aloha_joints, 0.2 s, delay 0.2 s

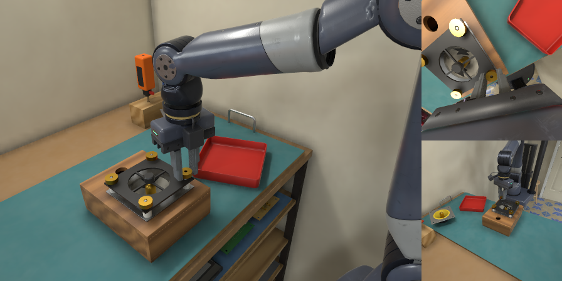R joints -16 22 84 0 74 -156, 465 119 129, 0 0 -100, -14 -99 0, 25. Torso joints 430. Camera 67 421 511, 62 -58 -53, -68 -73 0
[-0.284, 0.381, 1.469, 0.000, 1.296, -2.716, 0.22, 0.430]

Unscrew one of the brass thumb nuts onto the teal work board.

[-0.286, 0.381, 1.467, -0.002, 1.298, -2.889, 0.00, 0.430]
